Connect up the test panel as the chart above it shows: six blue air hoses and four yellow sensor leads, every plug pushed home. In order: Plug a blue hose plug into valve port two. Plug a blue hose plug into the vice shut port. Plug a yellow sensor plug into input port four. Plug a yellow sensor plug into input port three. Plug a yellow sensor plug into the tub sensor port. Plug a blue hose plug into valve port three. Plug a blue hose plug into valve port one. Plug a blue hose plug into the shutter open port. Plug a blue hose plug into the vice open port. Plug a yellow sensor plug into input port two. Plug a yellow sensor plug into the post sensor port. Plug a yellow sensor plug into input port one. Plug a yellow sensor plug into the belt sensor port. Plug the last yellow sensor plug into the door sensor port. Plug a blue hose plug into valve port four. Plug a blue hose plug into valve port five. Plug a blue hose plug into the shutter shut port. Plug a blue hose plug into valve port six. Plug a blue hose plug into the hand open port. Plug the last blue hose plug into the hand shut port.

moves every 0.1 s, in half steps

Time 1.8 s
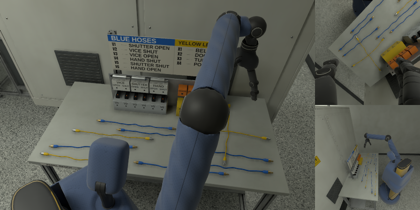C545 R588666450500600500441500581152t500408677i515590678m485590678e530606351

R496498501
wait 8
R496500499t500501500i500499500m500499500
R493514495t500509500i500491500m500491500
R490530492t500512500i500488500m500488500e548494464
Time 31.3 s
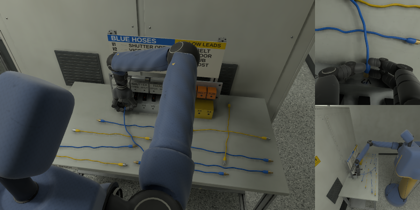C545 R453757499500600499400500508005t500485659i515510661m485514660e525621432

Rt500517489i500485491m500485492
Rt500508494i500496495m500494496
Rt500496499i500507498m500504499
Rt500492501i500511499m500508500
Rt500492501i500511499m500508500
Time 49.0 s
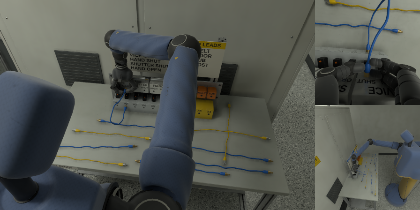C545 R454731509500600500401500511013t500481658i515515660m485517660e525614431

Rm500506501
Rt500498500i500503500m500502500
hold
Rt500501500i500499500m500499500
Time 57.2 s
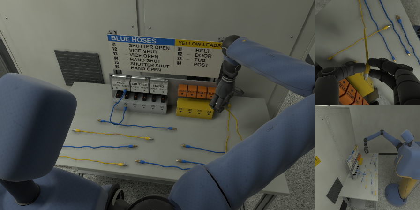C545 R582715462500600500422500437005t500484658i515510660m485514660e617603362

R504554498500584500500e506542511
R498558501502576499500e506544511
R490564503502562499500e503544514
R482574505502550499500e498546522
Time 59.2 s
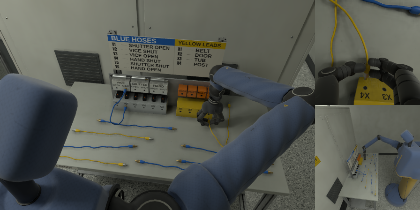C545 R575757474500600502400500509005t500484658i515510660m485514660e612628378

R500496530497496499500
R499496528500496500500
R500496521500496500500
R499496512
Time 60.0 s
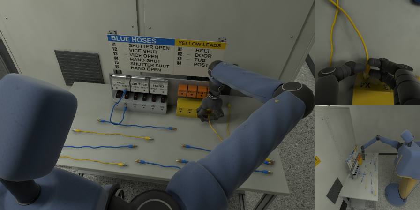C545 R575757481500600500400500506005t500484658i515510660m485513660e607629385

R498496505
Rt500519488
hold
hold
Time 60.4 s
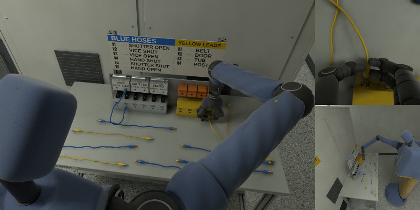C545 R575757482500600501400500506005t500485658i515510660m485514660e607629385

hold
hold
hold
R499496507
R498496513
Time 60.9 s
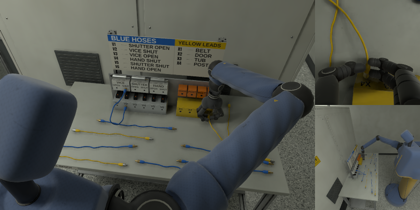C545 R575757482500600500400500506005t500485658i515510660m485514660e606629385

R498494517
R500494521
R501496518
hold
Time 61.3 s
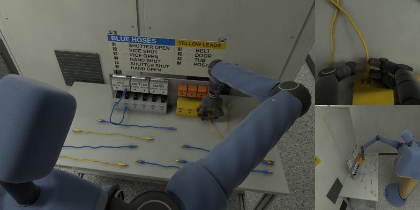C545 R576757483500600500400500506005t500485658i515510660m485514660e605629387

hold
hold
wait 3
R498496508
R496496502e496494505
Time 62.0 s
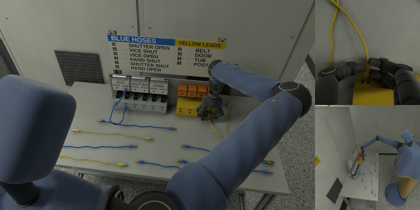C545 R576757483500600501400500506005t500485658i515510660m485514660e605629387

R496494497e496496505
R495494496
hold
hold
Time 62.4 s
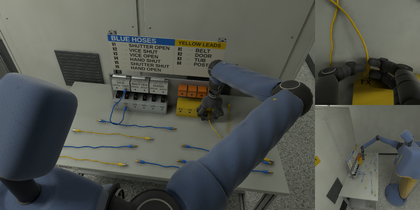C545 R576757483500600501400500506005t500485658i515510660m485514660e606628386

hold
R496496497t500513492i500490493m500489494
Rt500501498i500502498m500500498
R496496497t500493501i500511500m500507500
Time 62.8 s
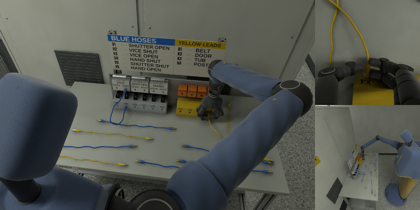C545 R576757483500600501400500506007t500483658i515512660m485515659e606628386

Rt500492501i500512499m500508500
Rt500492501i500511500m500508501
Rt500496500i500505500m500504500
Rt500499500i500501501
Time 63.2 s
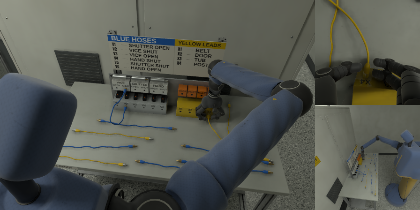C545 R575757483500600501400500506024t500476659i515523660m485522660e606628386

Rt500501500m500499500
hold
Ri500499500
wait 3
R498494496
R498486496
R495476496
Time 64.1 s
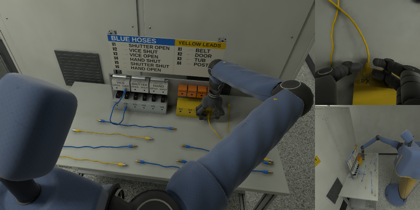C545 R575756483500600501400500506023t500477659i515522660m485521660e606628386

R488464491500502500500
R476460486500506500500
R449470478500518500500
R424482469500534500500e493500508
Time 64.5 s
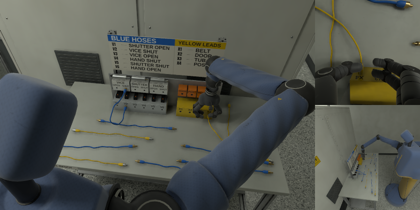C545 R568749479500600501401500516023t500477659i515522660m485521660e607625384

R404492461497552499500
R396496459498564501500
R393502458498568501500
R396502459498570501500e485520519
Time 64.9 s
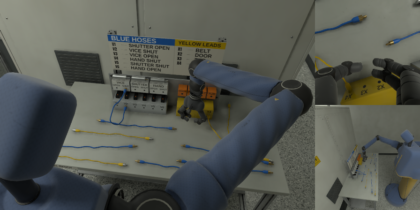C545 R547750471501600500419500558023t500477659i515522660m485521660e606628386

R397502460500572500500
R398502459500572500500
R400502459499572503500
R397502458499572503500e473524530
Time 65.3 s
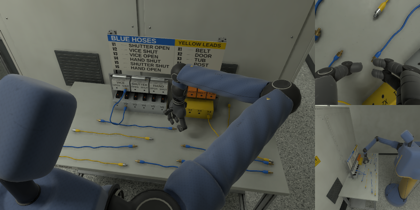C545 R525750463500600500460500592023t500477659i515522660m485521660e601632392

R395502457498572501500e466520534
R391502459500572500500e460520540
R398506459498564501500e456504540
R408498465499550503500e458480536
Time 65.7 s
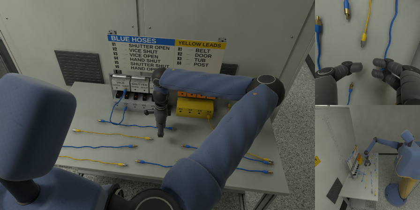C545 R504752455500600500507500600023t500477659i515522660m485521660e592634400

R429502470499532503500
R453498480500514500500
R474500487500506500500
hold
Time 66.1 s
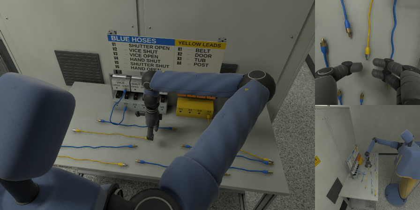C545 R495752451500600500518500598023t500477659i515522660m485521660e586633405

hold
R490506499500498500500
R479516500
R470528500500496500500
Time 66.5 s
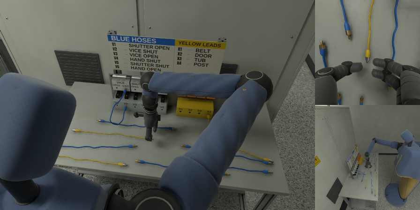C545 R493755452500600500517500599023t500477659i515522660m485521660e585634407

R467534502
R470534500500498500500
R477532499500498500500e481520515
R486532499e490518510
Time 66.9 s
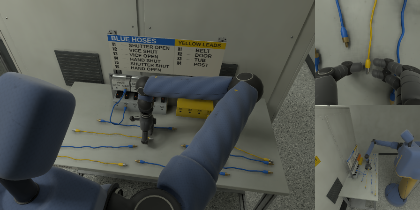C545 R488762452500600499515501599023t500477659i515522660m485521660e580639410

R492530498
R496522497
R497512499
R497506499
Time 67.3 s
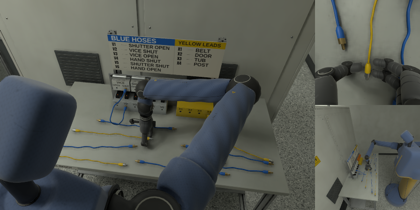C545 R487767452500600500515500599022t500477658i515521660m485521660e579642411

hold
hold
Rt500504500i500495500m500496500
hold
R498500496m500496500
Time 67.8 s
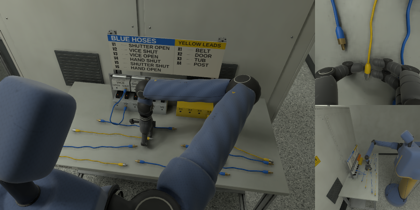C545 R487767452500600500515500599017t500479658i515518659m485519659e579642411

Rt500503501i500496501m500496501
Rt500503501i500496501m500496501
Ri500496501m500496501
Rt500498500i500495500m500501500
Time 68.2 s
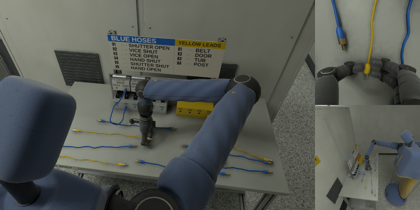C545 R487767452500600500515500599010t500482659i515514660m485515660e579642411

R499502498i500495500m500501500
Ri500495500
Ri500495500
Ri500495500
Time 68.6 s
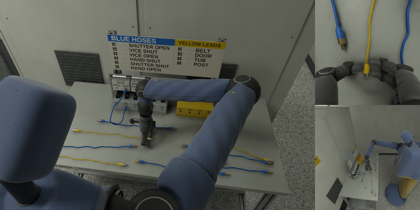C545 R487767452500600500515500599011t500480658i515510660m485516660e579642411

R498498496t500504499i500498499m500498499
R498482496t500512494i500493495m500492496
R504466498500498500500t500519490i500488492m500486493
R521450505500492500500t500516491i500488493m500488494
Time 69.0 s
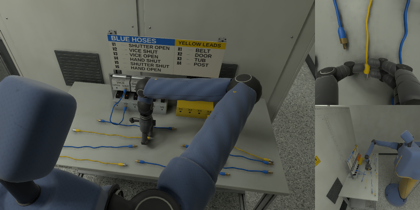C545 R488764452500600500515500599006t500483658i515508659m485514659e580641410

R543448508497484499500t500513493i500490494m500489495
R567458514493468499500i500489494e528440476
R581470520493452499500t500514493i500488494m500488495e523426476
R590476524492438498500t500516491i500487493m500487494e520440478
